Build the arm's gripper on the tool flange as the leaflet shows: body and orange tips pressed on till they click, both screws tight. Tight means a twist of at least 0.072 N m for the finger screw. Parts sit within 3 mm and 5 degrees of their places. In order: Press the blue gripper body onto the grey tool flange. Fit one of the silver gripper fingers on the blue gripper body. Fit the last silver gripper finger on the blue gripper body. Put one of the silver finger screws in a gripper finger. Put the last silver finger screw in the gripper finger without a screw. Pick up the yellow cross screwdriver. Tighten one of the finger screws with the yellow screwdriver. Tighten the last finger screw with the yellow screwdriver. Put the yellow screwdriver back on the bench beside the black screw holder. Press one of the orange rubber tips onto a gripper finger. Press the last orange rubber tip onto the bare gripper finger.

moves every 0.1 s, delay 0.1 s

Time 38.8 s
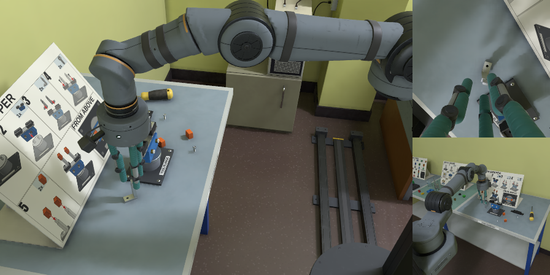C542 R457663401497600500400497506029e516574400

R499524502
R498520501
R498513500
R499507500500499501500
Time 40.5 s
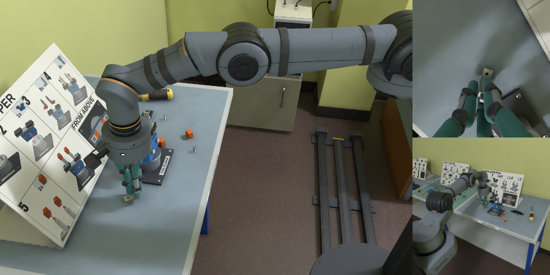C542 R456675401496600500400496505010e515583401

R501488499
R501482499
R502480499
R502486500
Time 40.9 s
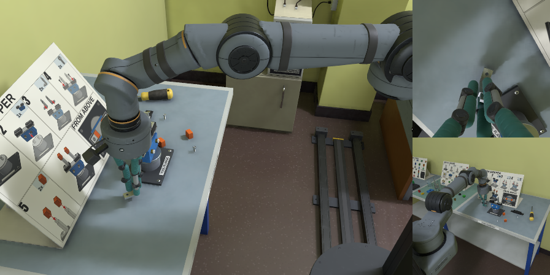C542 R456671401496600500400496505010e515578400

hold
hold
R500501500
hold
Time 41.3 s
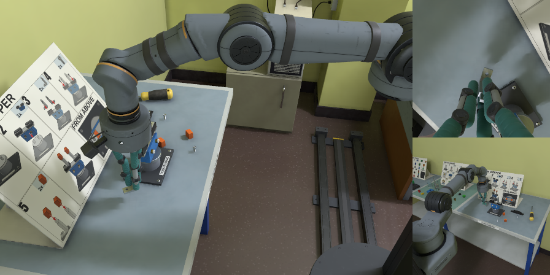C542 R457666401496600500400496505010e516575400

hold
R500491502500499500500
R501481504500496500500
R503466508500492499500
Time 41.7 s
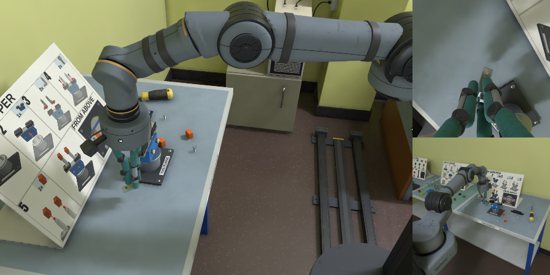C542 R457664402496600500400496504010e516574400

R505456512500488499500
R505455517501481499500
R505463521501474498500
R505478526500466498500
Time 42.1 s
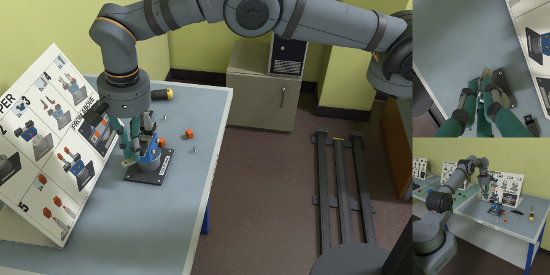C542 R458646407497600500402497480010e518561403

R505493530500460498500
R506504530500463499500
R505508525500470499500
R503508515500482499500
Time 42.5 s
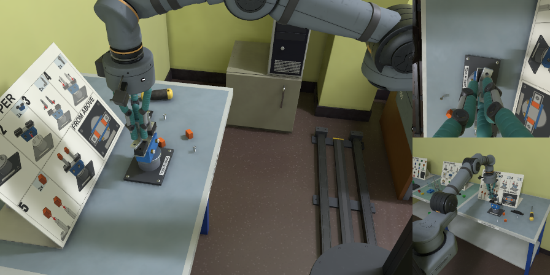C542 R461644420499600499426499433010e519558413

R502508507500493500500
R500505502500498500500
hold
R500500500
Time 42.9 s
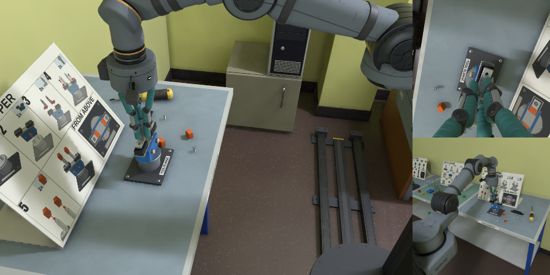C542 R461646423500600499435499424010e519560416

hold
hold
R500501500500499500500
R500503500
R500504501
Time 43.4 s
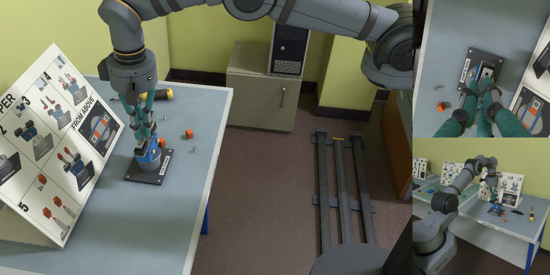C542 R461647423500600499435499424010e519560416

R500503501
R500503500
R500504500
R500504500
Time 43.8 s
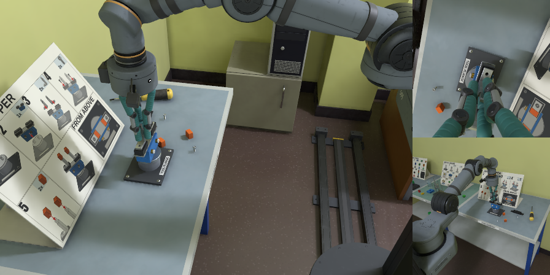C542 R461648423500600499435499424010e518561416

R500504500
hold
R500502500
R500502500500500500500
hold
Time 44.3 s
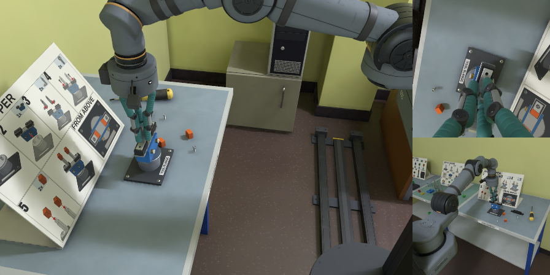C542 R461649423500600499435499424010e518561416

hold
R500501500
R500501500500500500518
hold
hold
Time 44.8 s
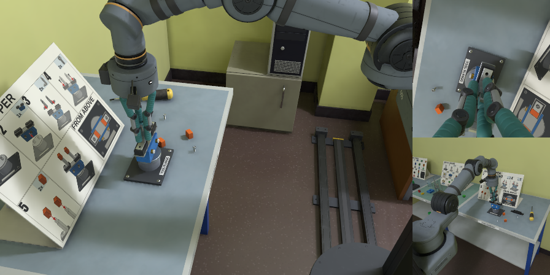C542 R461649423499600499435499424010e518561416

hold
R500499500
hold
R500499500
